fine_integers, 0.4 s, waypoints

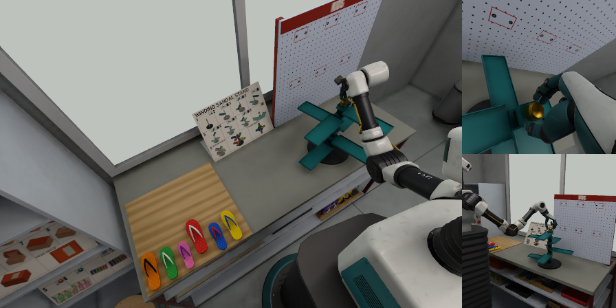R 593 -366 338, -1 -1 -100, 92 -39 -1, 39, tips 15 20 124, 24 73 126, 7 74 126, -10 41 64, -21 39 58. Base. Camera 9 286 1025, 60 -11 -79, -33 -93 -12
59274,-36563,33756,-26219,-17286,169,3854,1546,1996,12440,2358,7328,12563,658,7372,12562,-994,4118,6391,-2130,3896,5840,0,0,0

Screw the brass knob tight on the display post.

59342,-36518,33887,-16108,-26960,101,3843,1557,1993,12442,2355,7309,12560,660,7377,12559,-995,4060,6503,-2071,3902,5921,0,1,0
